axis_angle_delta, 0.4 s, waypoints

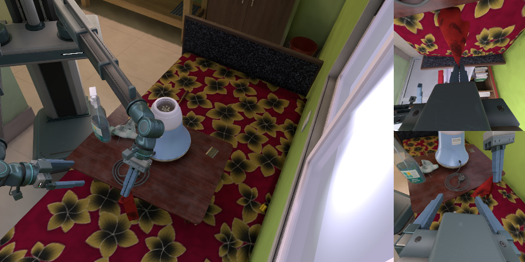R 842 124 391, -24 74 -62, 96 30 -1, 80. L 937 271 359, 44 -48 -76, 72 70 -2, 2. Camera 1436 264 1245, -60 28 -75, 31 94 10

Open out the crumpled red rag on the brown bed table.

right position: 0.0 -0.1 -0.6; rotation: 0.96 0.28 0.01 0.3
left position: 0.0 0.0 -0.7; rotation: -0.81 -0.56 0.18 0.7; gripper: 0.0
